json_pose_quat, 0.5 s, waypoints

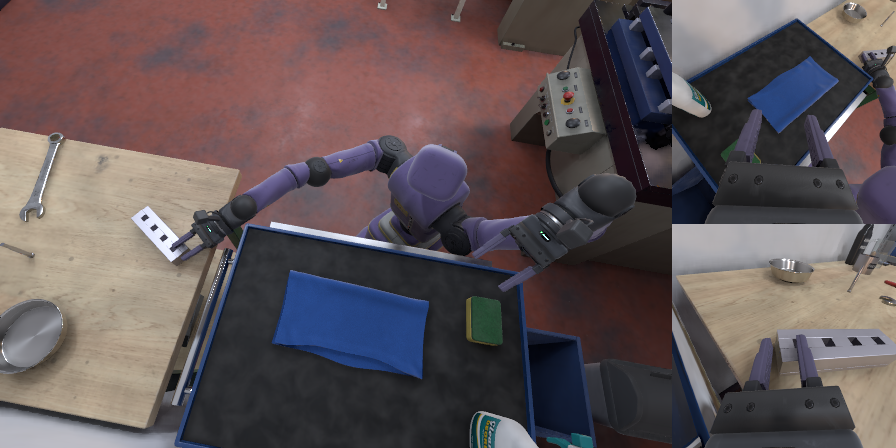R 717 -199 41, 99 4 -13, 7 -96 26, 27. L 288 245 313, 84 -5 -55, -6 -100 0, 50. Camera 590 200 769, -28 -31 -91, -82 58 5
{"right": {"position": [0.717, -0.199, 0.041], "rotation": [0.076, 0.744, 0.114, 0.654], "gripper": 0.027}, "left": {"position": [0.288, 0.245, 0.313], "rotation": [0.014, 0.879, -0.026, 0.476], "gripper": 0.050}}

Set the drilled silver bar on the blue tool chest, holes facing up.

{"right": {"position": [0.717, -0.199, 0.033], "rotation": [0.075, 0.748, 0.113, 0.650], "gripper": 0.026}, "left": {"rotation": [0.011, 0.879, -0.027, 0.475]}}
